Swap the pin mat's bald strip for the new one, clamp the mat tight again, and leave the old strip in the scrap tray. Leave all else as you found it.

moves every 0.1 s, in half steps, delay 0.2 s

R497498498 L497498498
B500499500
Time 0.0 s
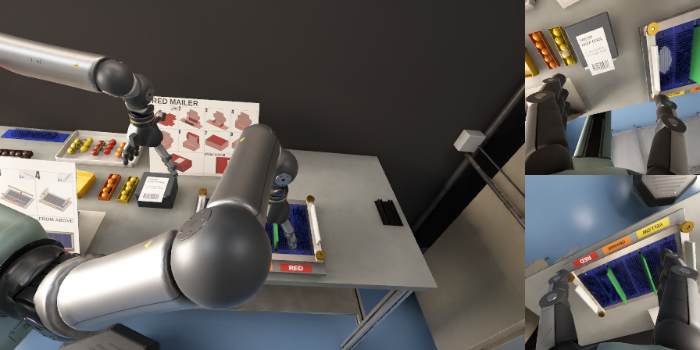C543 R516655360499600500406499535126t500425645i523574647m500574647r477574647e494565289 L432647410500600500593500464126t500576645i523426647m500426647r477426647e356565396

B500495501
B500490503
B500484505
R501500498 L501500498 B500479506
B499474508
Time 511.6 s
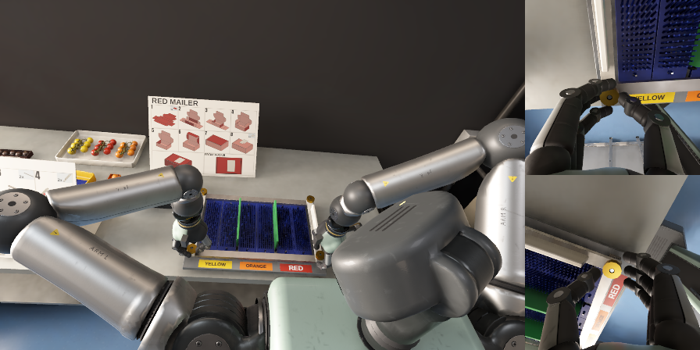C543 R563689370500600509552508415034t500473645i523524647m500525647r477524647e621569359 L467690370500600509599501486022t500516645i523496643m500477648r477495643e414598318

R500498500499390492500e489486489 Lt500490497i500498501m500520493r500498501
R501500498499390492500 Lt500492497i500497501m500519494r500497501
R501500498500388490500 Lm500518494r500497501
R501502498500394490500e483490492 Lt500493497i500498501
R503504500500422493500
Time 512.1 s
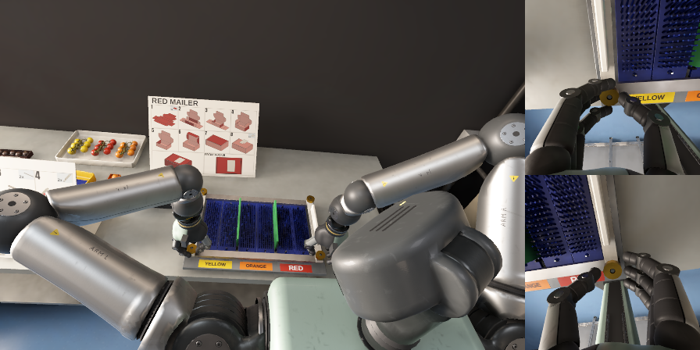C543 R563689370500600508600501493034t500474645i523524647m500525647r477524647e618565356 L467690370500600509599501486023t500517645i523495644m500476648r477494644e414598318

R501506498501452496500 Lt500491497m500521493
R501506498500476497500 Lt500489496i500501499m500522492r500501500
Lt500487496i500502499m500523492r500502500
Lt500487495r500502499
R504498498
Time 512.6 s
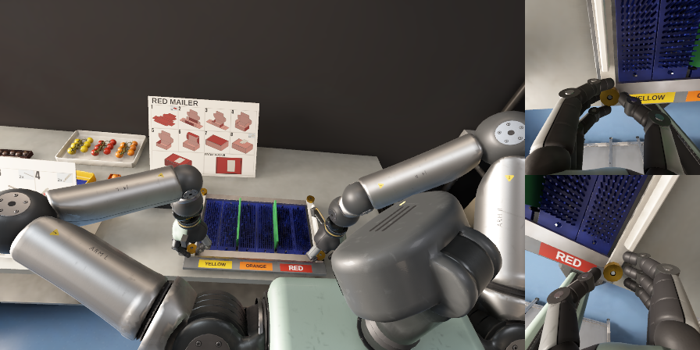C543 R562691370500600509584495554034t500474645i523524647m500525647r477524647e615564355 L467690370500600509599501486023t500517645i523494644m500477648r477493644e414598318

Rt500502500i500498500m500497500r500498500 Lt500489496m500520493
Rt500506500i500495500m500494500r500495500
Rt500509500i500491500m500490500r500492500
Rt500506500i500495500m500494500r500495500 Lt500490496i500499500m500522492r500499500
Rt500500499i500495500m500499499r500495500
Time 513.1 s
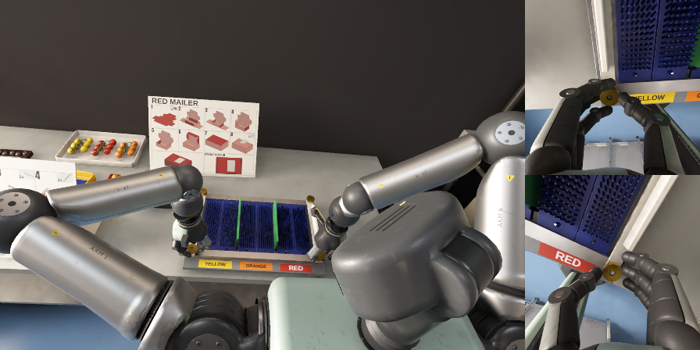C543 R563691370500600509584495553028t500476645i523521647m500522647r477521647e615564355 L467690370500600509599501486023t500517645i523495644m500477648r477495643e414598318

Rt500502499i500499500m500496499r500498500
Rt500517493i500493497m500488496r500493497 Lt500489496i500501500m500523492
Rt500531485i500486494m500481493r500487494 Lt500487495m500524491r500501500
R501498498500502500500t500539477i500481492m500476490r500482492 Lt500486495m500525491r500502500
R500498497502512501500t500536479i500486494m500474490
R500498497500526503500m500471488r500493497 Lt500487495r500501500
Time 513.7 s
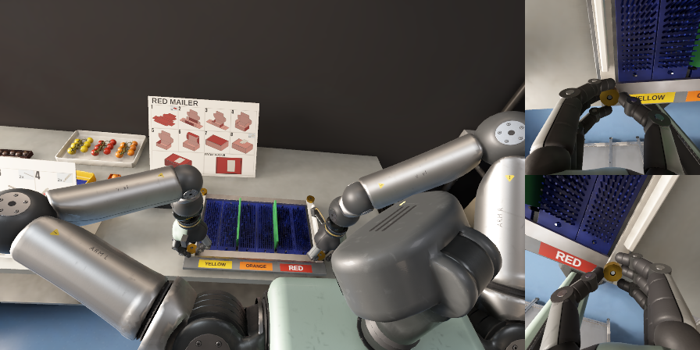C543 R562691370500600509584495553023t500480644i523510644m500521647r477511644e615564355 L467690370500600509599501486023t500517645i523495644m500477648r477494643e414598318

R503496500501544506500t500531482i500498499m500467487r500498500 Lm500521492
R504496501501554506500t500528484i500501501r500500501e506506505 Lt500489496m500520493r500499501
R505500494500480497500t500528484i500500501m500464486
Rt500524486m500462484r500498499 Lm500521493r500499500
Rt500522487i500498500m500468488r500499500
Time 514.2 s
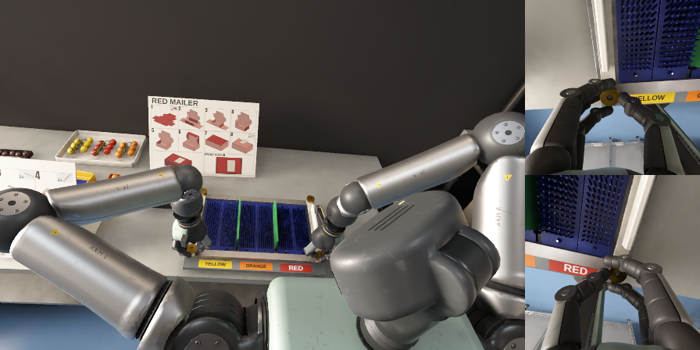C543 R560690370500600509596498528019t500490641i523497639m500526649r477499639e615565356 L467690370500600508599501486023t500517645i523495644m500477648r477495643e414598318

hold
hold
R504500498500500500500t500519489i500501501m500469489r500500501 Li500499500m500522492
hold
R504500498t500519488i500501500
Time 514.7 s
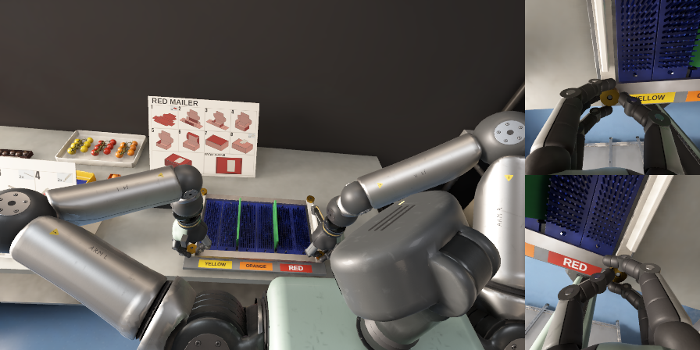C543 R560690370499600510589496545014t500495639i523496639m500526649r477499640e615564355 L467690370500600509599501486023t500517645i523495644m500477648r477494643e414598318

Lm500521493
R501500498500500500500
hold
hold
hold
R501498498500500500500 Lm500522492
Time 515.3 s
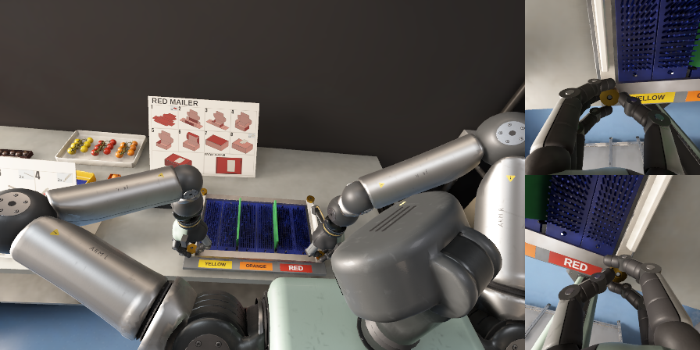C543 R560690370498600510590497544014t500495640i523497640m500526649r477499640e616564355 L467690370500600509599501486023t500517645i523494644m500477648r477494643e414598318

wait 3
Rt500519488i500501500m500469489 Lm500523491
Rt500512493i500506502m500474491r500505502
Rt500495501i500517505m500487495r500516505
Rt500482504i500524506m500496497r500524506
Rt500478505i500521505m500497497r500526507
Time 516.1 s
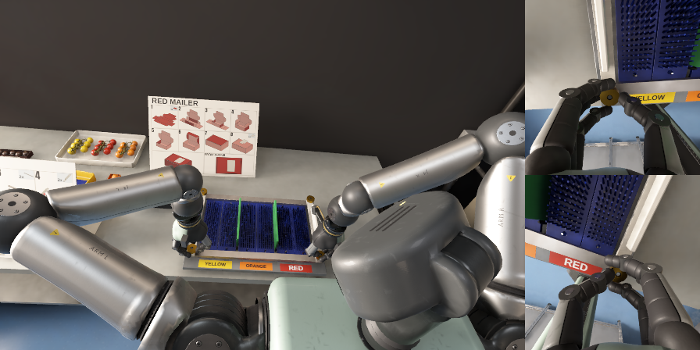C543 R560690370498600509590498544014t500495640i523498640m500527649r477499640e616564355 L467690370500600509599501486023t500517645i523494644m500477648r477494643e414598318

Rt500476506m500495497r500528507
Rt500487503m500492497r500530507
Rt500496501m500490497r500533507
R506500505m500488496r500535506
R512502504500506497500t500502500i500501500m500486496r500537506
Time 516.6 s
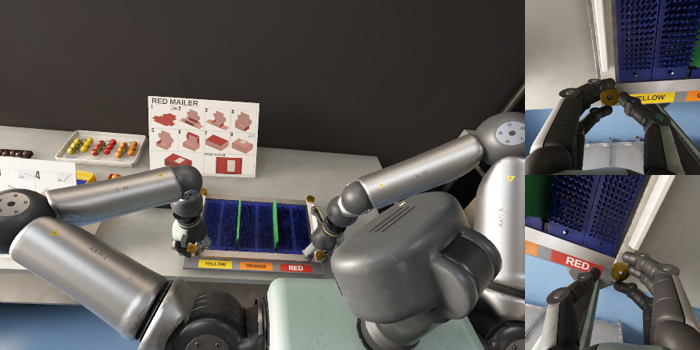C543 R560690369498600509590498544042t500473645i523523646m500532648r477507641e616564355 L467690370500600509599501486023t500517645i523494644m500477648r477494643e414598318

R516508502500512497500m500485496r500537505
R512508497500516500500r500500501
R509502494499518502500m500492499r500484499
R506502495499518502500r500481499
R502504497500516503500m500495500
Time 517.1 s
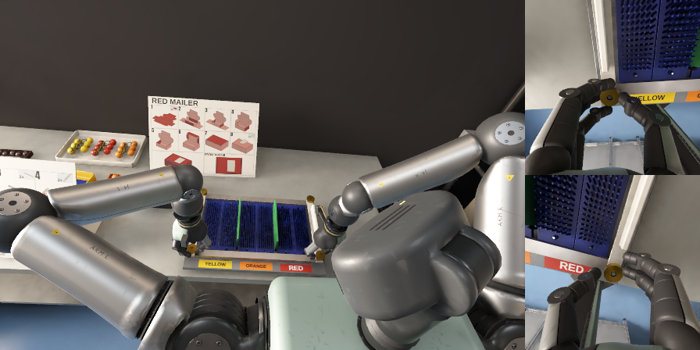C543 R562691370500600509594497535030t500474645i523524646m500522645r477540648e616565356 L467690370500600508599502486023t500517645i523494644m500477648r477494643e414598318

R501502498502510501500m500497500
Rm500498500
Rm500499500
Rm500500501
Rt500502500i500499500m500500501r500498500
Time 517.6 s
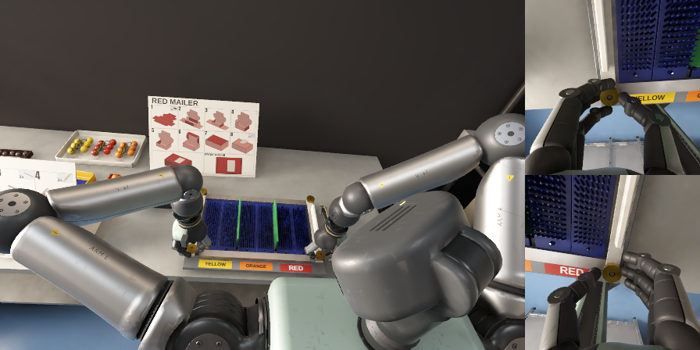C543 R563691370500600509596497526029t500474645i523524646m500520645r477525647e617566356 L467690370500600509599501486023t500517645i523494644m500477648r477494643e414598318

R502500497t500506500i500496500m500501501r500494500
Rt500509499i500492500m500501500r500491499
Rt500506499i500490500m500501500r500494499
Rt500501500i500495500r500494500
Ri500495500r500495500
Rt500502499i500501500r500501500
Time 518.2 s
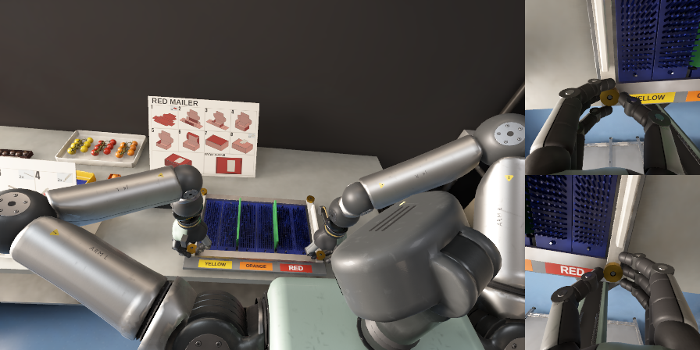C543 R562691370500600509596498526026t500479645i523518647m500522647r477518646e617566356 L467690370500600509599501486023t500517645i523494644m500477648r477494643e414598318

Rt500515495i500494498m500493498r500495498
Rt500529486i500487494m500485495r500489494
Rt500538477i500481491m500479492r500482491
R506498499500502500500t500535478i500486493r500486493
R506498499500510500500t500533480i500491497m500476491r500492497
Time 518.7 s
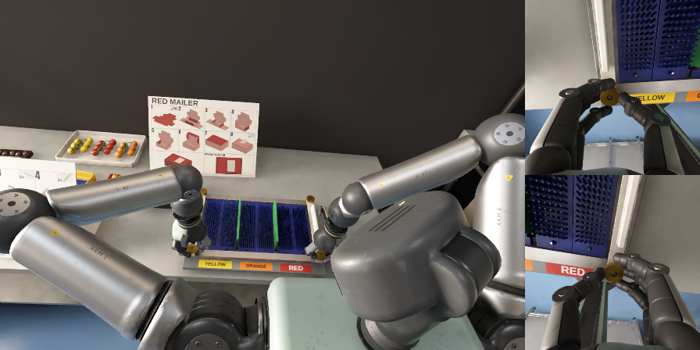C543 R562691370500600509596498526022t500482644i523507643m500522646r477509643e617566356 L467690370500600509599501486023t500517645i523494644m500477648r477494643e414598318

R503496500500522503500t500531481i500497500m500473490r500497500 Lt500487496i500501500m500524491
R504496501500540503500t500530482
R507498500501558506500t500528483m500470489e505506504
R508498499501566506500t500526485m500470489r500500501 Lm500521493
R509498502501566506500t500524487i500501501m500470489r500501501 Lt500488496m500520493
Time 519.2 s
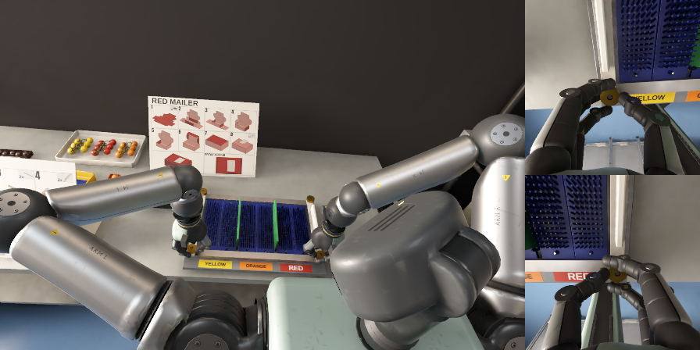C543 R561691370500600509600499510021t500487642i523496639m500526647r477498639e617567357 L467690370500600509599501486022t500517645i523495644m500477648r477494643e414598318

R504500498500492500500m500470489
hold
Rt500523488
Rm500469488
hold
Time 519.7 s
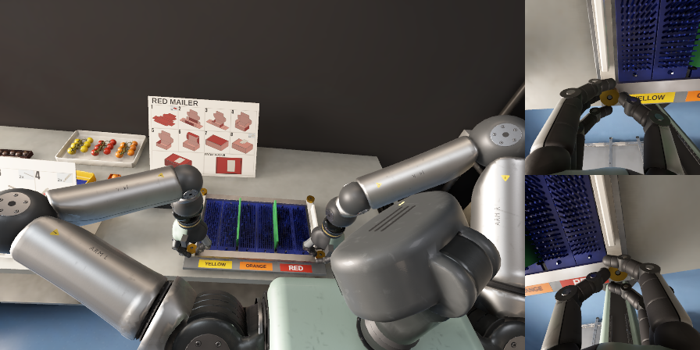C543 R561691370500600509599501490022t500488643i523496640m500527647r477499640e617568358 L467690370500600509599501486023t500517645i523495644m500477648r477494643e414598318

R501498498 Lt500490496i500499500m500520493r500499500
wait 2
R504500498t500522489
Rt500519491m500473491 Lt500491497m500518494
R504498498500498500500t500509496m500486497 L501498498500500500500t500496499m500508498
Rt500500499m500500501 L501498498500498500500t500501500m500500501
R504500498502498501500t500500499i500501500m500501500r500501500 Li500499500m500499500r500499500
R504500498502496501500t500500499 L502498497500498500500
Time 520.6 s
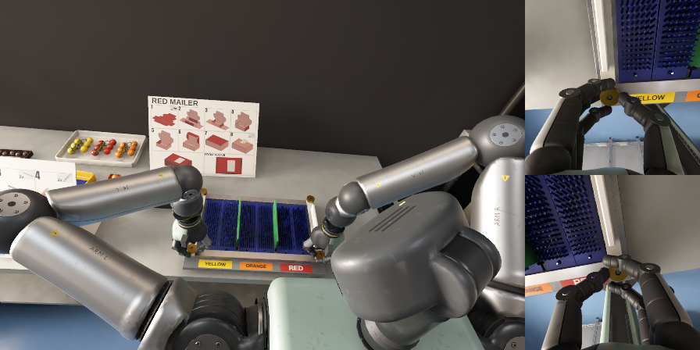C543 R561691370500600509600500490022t500488643i523496640m500527648r477499640e617568358 L467690370500600508599501486023t500517645i523494644m500477648r477493644e414598318

R502488497499498502500t500500499i500502500m500501499r500502500 L502488497t500501500i500498500m500499499r500498500
R502472497499504502500t500499499i500503500m500502499r500503500 L501472498502502501500t500502499i500497500m500498499r500497500
R504450495500504500500t500495500i500509502m500505499r500509502 L502450497500504500500t500506499i500492501m500495499r500492501
R504428491t500489502i500520505m500507500r500519505 L500430493t500508499i500485502m500494499r500486502
R511414483497500500500t500486502i500525506m500509500r500524506e536458450 L494418485497500500500t500510500i500482502m500493499r500483502
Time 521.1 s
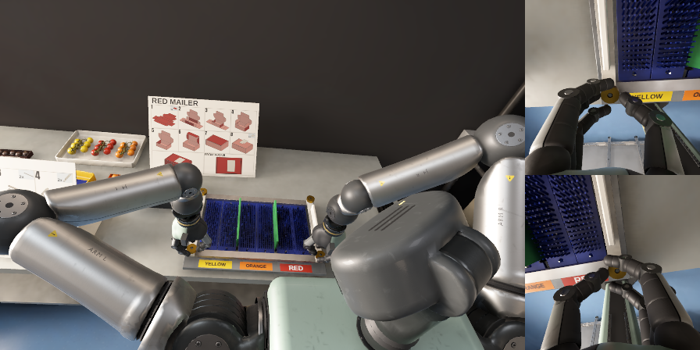C543 R561689370500600508600501490026t500486643i523498640m500529647r477500640e619566357 L467687370500600509599501487027t500519645i523493644m500474648r477492643e413598317

R517412475492500501500t500484502i500525505m500510500r500523505e541460446 L488416476494500501500t500511500i500482502m500492499r500483502e507458470
R519416472490500500500t500485501i500521502m500510499r500520502e544468448 L486418472490500500500t500512500i500484501m500490499r500485501e514440463
R521428469490500500500t500487501i500516501m500509500r500515501e541478456 L484430468490500500500t500511500i500487501m500490500r500487501e518438461
R518446473493500500500m500505499e531486466 L487448475492500501500m500494500e517452468
R513464483494500501500t500495500m500501500e520492477 L491464483494500501500m500498500e514464478
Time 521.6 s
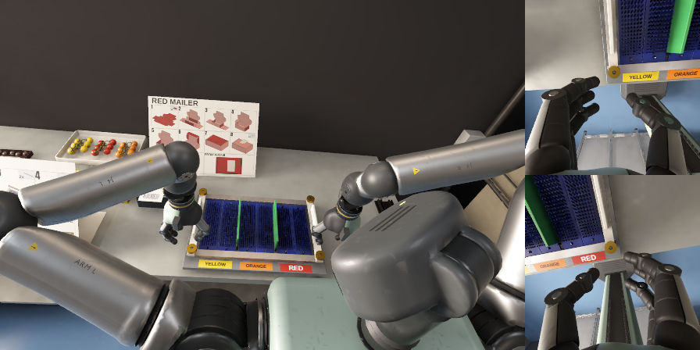C543 R564667365500600504600501490055t500469645i523528646m500541647r477528646e629556343 L464666365500600505599500486050t500532645i523471646m500464647r477471646e414589309

R507480490m500499500 L496482489m500501500e510480490
Rm500498500 L499492494497500500500m500502500
Ri500501500m500497500r500501500 Lm500503500r500499500
Rm500497500
Rm500497500
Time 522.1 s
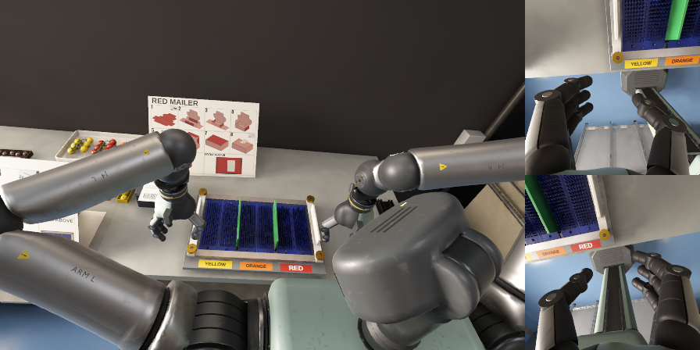C543 R567658361500600500600501490067t500461645i523537647m500545647r477537647e635554337 L462658361500600500599500486062t500539645i523463647m500459647r477463647e417581303

Rm500497500
Rm500497500
Rm500497500
Rm500497500
hold
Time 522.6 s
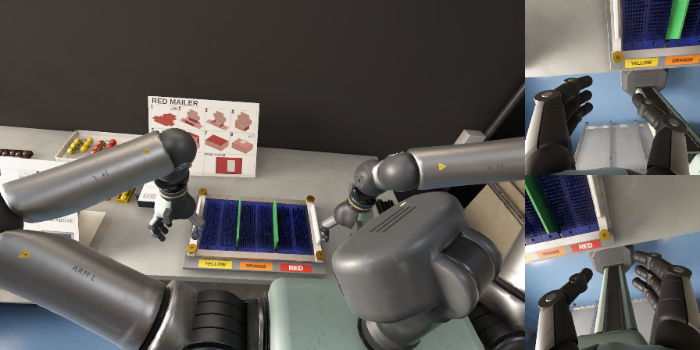C543 R567658361500600500600500490063t500461645i523538647m500541647r477538647e635554337 L462658361500600500599500486060t500539645i523463647m500461647r477462647e417581303

hold
hold
hold
hold
hold
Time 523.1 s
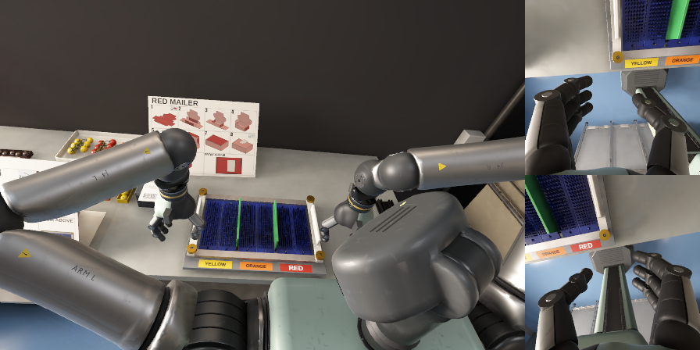C543 R567658362500600500600500490061t500461645i523538647m500539647r477538647e635554337 L462658361500600500599500486060t500539645i523463647m500461647r477462647e417581303

done
